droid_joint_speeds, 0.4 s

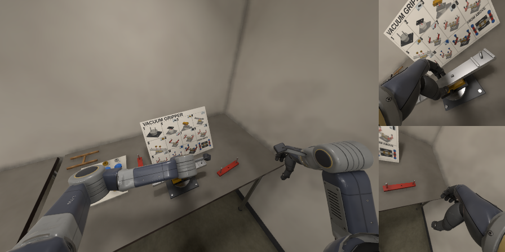R joints 79 47 -49 123 39 -108 23, 392 -391 240, 0 0 -100, 92 -39 0, 72, tips 15 3 124, 21 91 125, 4 90 125, -13 91 121, -28 91 109. L joints 12 64 -89 95 27 -99 97, 481 14 109, 0 0 -100, -94 -35 0, 26, tips 15 -27 124, 24 -68 125, 7 -69 125, -10 -43 56, -22 -42 51. Torso joints 653. Base. Camera 120 -7 678, 79 -5 -61, -7 -100 0

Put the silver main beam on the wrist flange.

[0.00, 0.00, 0.00, 0.00, 0.00, 0.00, 0.00, 0.25, 0.000, 0.000, 0.000, 0.000, 0.000, 0.000, 0.000, 0.000, 0.000, 0.000, 0.000, 0.000, 0.000, 0.000, 0.000, 0.00, -0.05, -0.04, -0.03, -0.05, 0.03, 0.03, 0.89, 0.000, 0.000, 0.000, 0.000, 0.000, 0.000, 0.000, 0.000, 0.000, 0.000, 0.000, 0.000, 0.000, 0.000, 0.000, 0.000, 0.000, 0.000, 0.000]
